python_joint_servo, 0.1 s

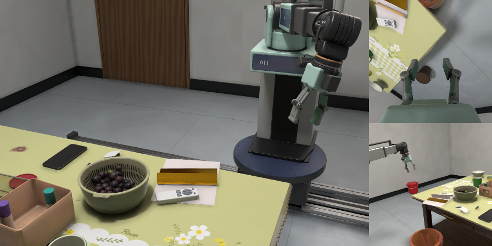R joints -18 97 140 107 -15 -93 -26, 750 166 230, 14 -23 -96, -66 70 -26, 58. Torso joints 405. Camera 1691 247 637, -83 -36 -42, -39 92 -2
arm.servo_j([-0.315, 1.690, 0.140, 0.107, -0.262, -1.620, -0.453])
arm.gripper.move(0.058)
torso.move(0.405)

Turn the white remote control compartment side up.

arm.servo_j([-0.277, 1.644, 0.138, 0.105, -0.381, -1.525, -0.806])
